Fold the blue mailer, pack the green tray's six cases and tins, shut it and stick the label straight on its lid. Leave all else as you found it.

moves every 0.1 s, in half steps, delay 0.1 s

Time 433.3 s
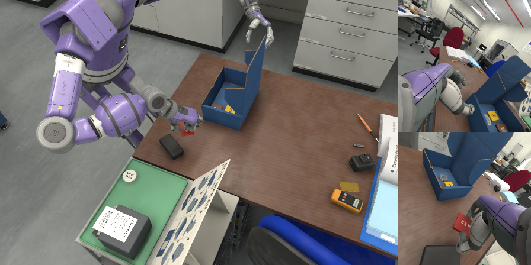C553 R482733429493600498599507514025t516519607i516574608m506545565r490542557e399683383 L551720527463542417408499540052t515486624i521419626m504420625r488419622e509642590

R534492568500534500500
R536492575500534500500
R537494575500534500500
R538496569500532500500
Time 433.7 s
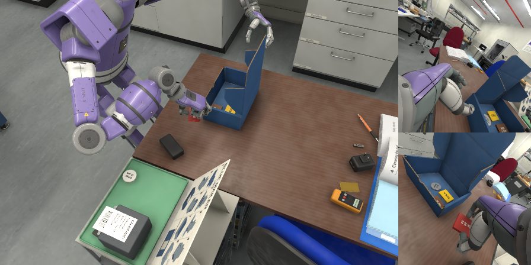C553 R489732444493600500599507490025t516519607i516574608m506545565r490542557e417698393 L551720527463542417409499540052t515486624i521419626m504420625r488419622e509642590

R538498567498526498500
R538500569498518498500e579536566
R536500571498512498500
R536500571500510498500
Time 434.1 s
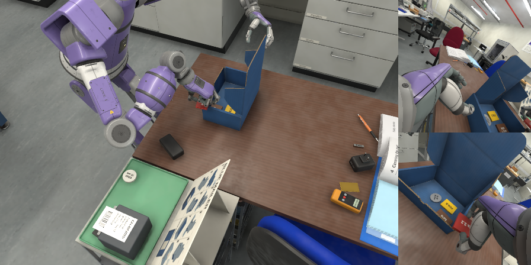C553 R497732458494600500597506475025t516519607i516574608m506545565r490542557e434707407 L551720527463542417408499540052t515486624i521419626m504420625r488419622e509642590

R538500571500508498500
R542502569498508498500
R545502566498508498500e557504565
R545504560498506498500
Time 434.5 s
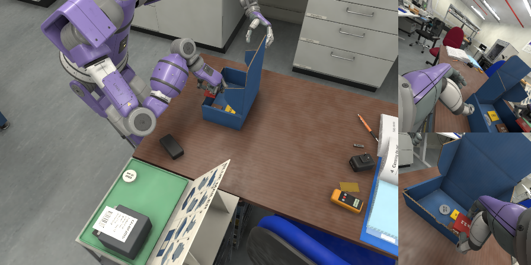C553 R505732471495600500595505469025t516519607i516574608m506545565r490542557e443710418 L551720527463542417409499540052t515486624i521419626m504420625r488419622e509642590

R548504558500506496500
R548506556500506496500
R550508556500506496500
R552510552498508496500e540486555
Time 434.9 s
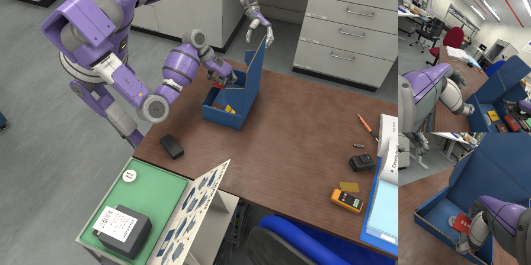C553 R515733483497600500594503465025t516519607i516574608m506545565r490542557e453710430 L551720527463542417408499540052t515486624i521419626m504420625r488419622e509642590

R556520541498508496500
R555536529498506496500e535474524
R548552518500504498500e533470508
R539560509500504498500e528470499
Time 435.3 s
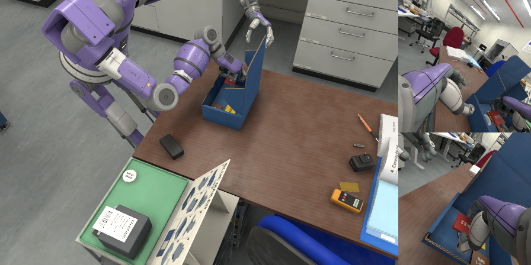C553 R527740491499600498592500460025t516519607i516574608m506545565r490542557e462704440 L551720527463542417408499540052t515486624i521419626m504420625r488419622e509642590

R526572505e519480496
R512574503e513486495
R502558500
R500538498
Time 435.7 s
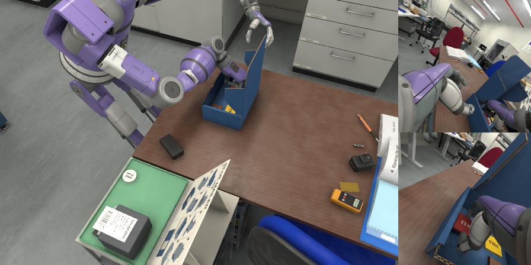C553 R531753492499600498591500459025t516519607i516574608m506545565r490542557e465701440 L551720527463542417409499540052t515486624i521419626m504420625r488419622e509642590

R500524500
R500518500
R500510500
hold
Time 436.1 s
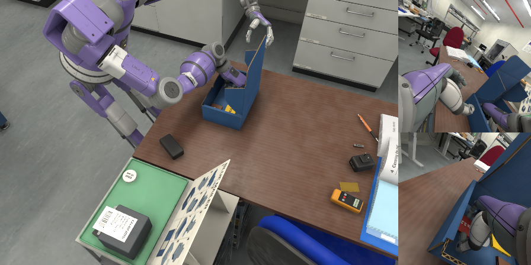C553 R531758492499600499591500459025t516519607i516574608m506545565r490542557e464703441 L551720527463542417409499540052t515486624i521419626m504420625r488419622e509642590

hold
Rt499502500i500497499
R502498498t499500500i500499500
Rt500499500i500501500
R500494498t500498500i500502500
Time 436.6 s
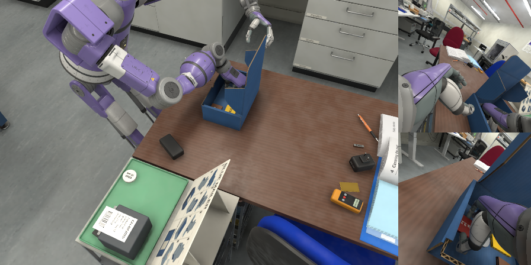C553 R531758492499600499591500459026t516519607i516574608m506545565r490542557e464703441 L551720527463542417409499540052t515486624i521419626m504420625r488419622e509642590

R500492500i500502499
R502488500t500497502i500503500e506492497
Rt499495504i499506504m500499504r500499503
Rm500500506r500499505
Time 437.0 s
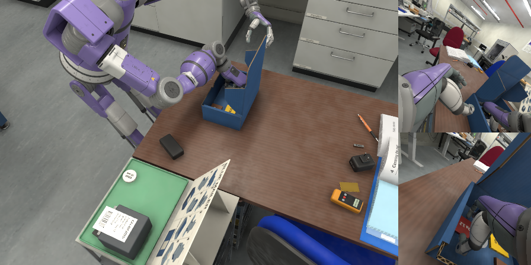C553 R531756492500600499591500459031t516515609i516578609m506544565r490542558e465701440 L551720527463542417409499540052t515486624i521419626m504420625r488419622e509642590

Ri499503503m500500506r500498506
Rm500500505r500499505
R498494502t500498502i500501502m500499504r500500504
R494460499
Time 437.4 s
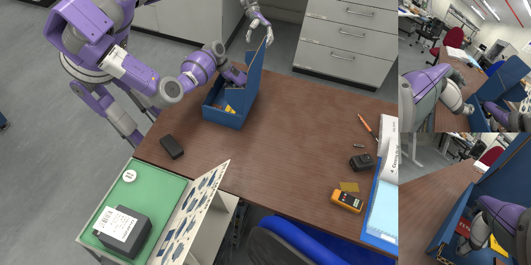C553 R531756492499600499591500459036t515512611i515582612m506544573r490540565e465702440 L551720527463542417409499540052t515486624i521419626m504420625r488419622e509642590

R490426497e514476480
R477410493500498500500e523458462
R457418489502496502500
R441438473502494504500e497478443
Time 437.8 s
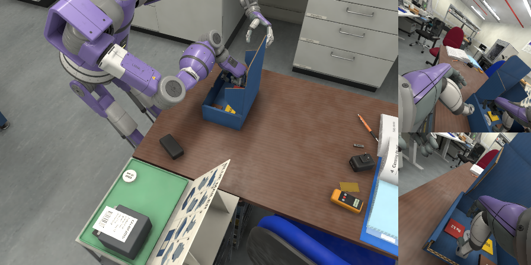C553 R526740491500600499592500460038t515511613i515583614m506543574r490541566e468696434 L551720527463541417409499540052t515486624i521419626m504420625r488419622e509642590

R432458458502492504500
R432476442499492506500
R434486432499492506500
R434490426501490506500e450492414
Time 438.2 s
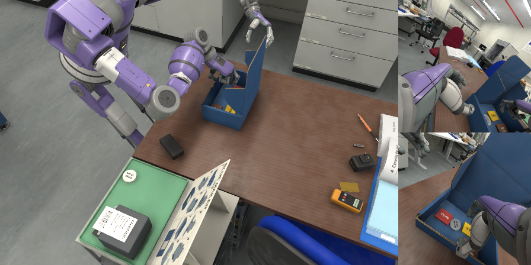C553 R512733480497600500594502466038t515511613i515583614m506543574r490541566e461695419 L551720527463541417409499540052t515486624i521419626m504420625r488419622e509642590

R437492422502490504500
R439494416500490504500
R444496415500490504500e423476414
R446498409502490504500
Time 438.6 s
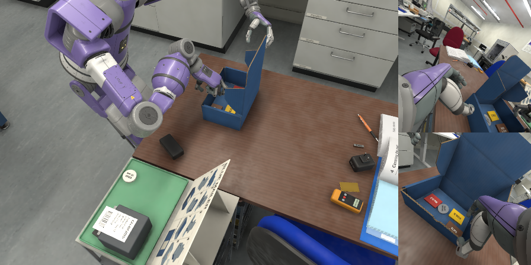C553 R500731463495600500596505473038t515511613i515583614m506543574r490541566e447691401 L551720527463541417409499540052t515486624i521419626m504420625r488419622e509642590

R452500408502488504500
R458502412500480504500
R462502415500472502500
R461504419500466502500
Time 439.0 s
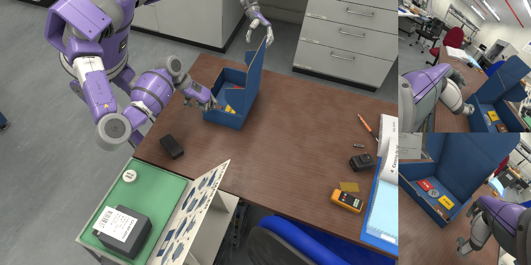C553 R490732445493600500599507486038t515511613i515583614m506543574r490541566e426683385 L551720527463541417409499540052t515486624i521419626m504420625r488419622e509642590

R459508423500462502500
R459512425500462500500
R459516425502462500500
R458514427502462500500
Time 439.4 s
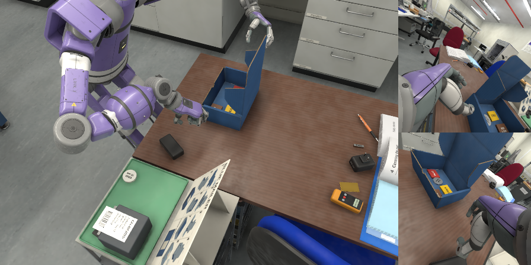C553 R483733430493600498599507510038t515511613i515583614m506543574r490541566e409674379 L551720527463541417409499540052t515486624i521419626m504420625r488419622e509642590

R462512431500462500500
R462514431500462500500
R458516433502464498500
R445514435502466496500
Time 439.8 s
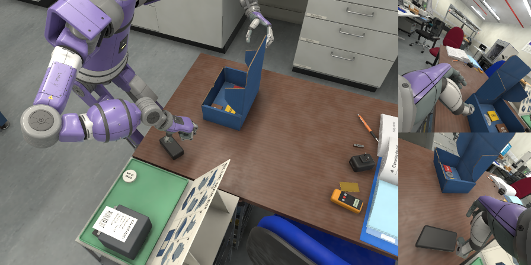C553 R474736416494600497593507537038t515511613i515583614m506543574r490541566e393663378 L551720527463541417409499540052t515486624i521419626m504420625r488419622e509642590

R426516441503466494500
R413518451503468494500
R410520463503470494500
R409524467502470496500
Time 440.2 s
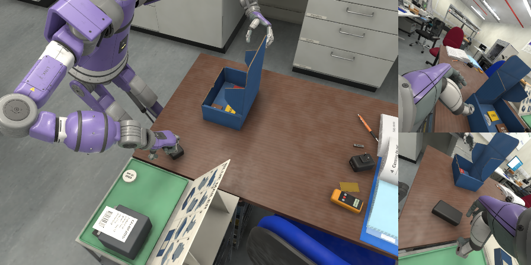C553 R459740405499600498582503557038t515511613i515583614m506543574r490541566e379655381 L551720527463541417409499540052t515486624i521419626m504420625r488419622e509642590

R411528467502472496500
R415534466502476498500
R418538462502478500500
R418546462500480500500
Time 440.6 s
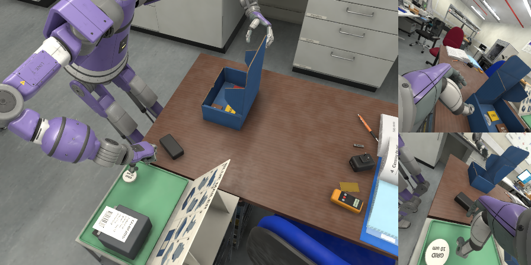C553 R439747397501600499570500572038t515511613i515583614m506543574r490541566e371649385 L551720527463542417409499540052t515486624i521419626m504420625r488419622e509642590

R424550465500482500500
R450534478
hold
hold
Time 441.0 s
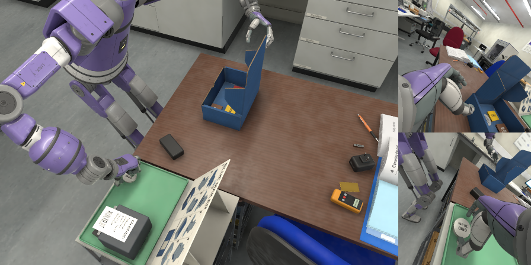C553 R428754392502600500564499577038t515511613i515583614m506543574r490541566e370650385 L551720527463542417409499540052t515486624i521419626m504420625r488419622e509642590

hold
hold
R502508500
R502516502
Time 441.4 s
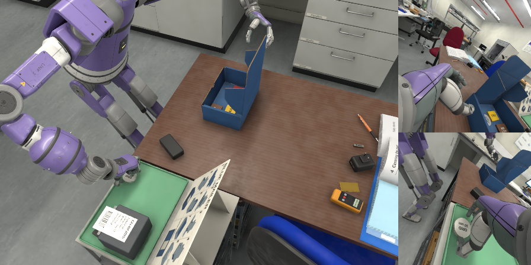C553 R428754392501600499564500577038t515511613i515583614m506543574r490541566e370649385 L551720527463542417409499540052t515486624i521419626m504420625r488419622e509642590

R502518502
R500514500
R500510500
R498512500
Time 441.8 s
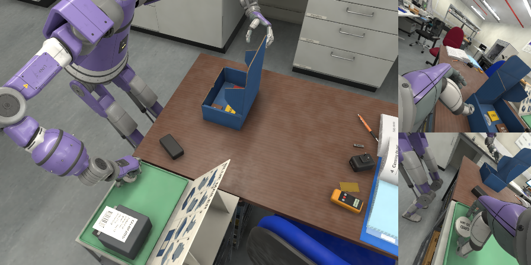C553 R429756392501600499564500577038t515511612i515583613m506543574r490541566e372651384 L551720527463541417409499540052t515486624i521419626m504420625r488419622e509642590

hold
Rt500500501
Ri500499501
hold
Rt500503497i500496497
Rt501506495i501494495
Ri501494495
Rt501504497i501495497
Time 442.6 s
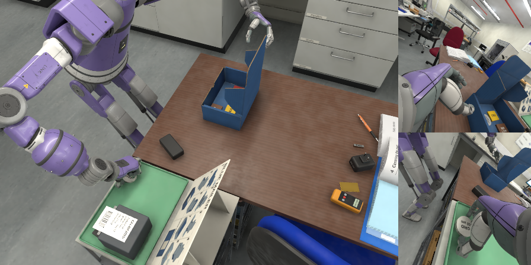C553 R428757392501600499564500577031t515515608i516579609m506543574r490541566e372652384 L551720527463542417409499540052t515486624i521419626m504420625r488419622e509642590

Rt501500500i500500501
Rt500502500i500497500m500500499r500500499
Rt499503500m500500497r500500497
hold
